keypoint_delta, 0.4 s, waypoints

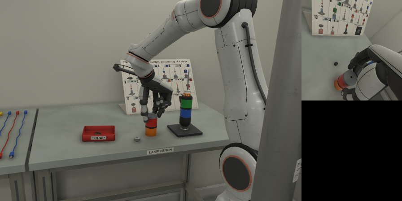R 17 372 1060, 0 100 0, 55 0 83, 62, tips 21 25 176, 34 108 178, 9 108 178, -14 57 94, -30 55 84. Camera 461, 1 28 96, 100 -4 0

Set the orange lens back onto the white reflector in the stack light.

R500553500497501497502501505t500500500i500500500m500500500r500500500l500500500
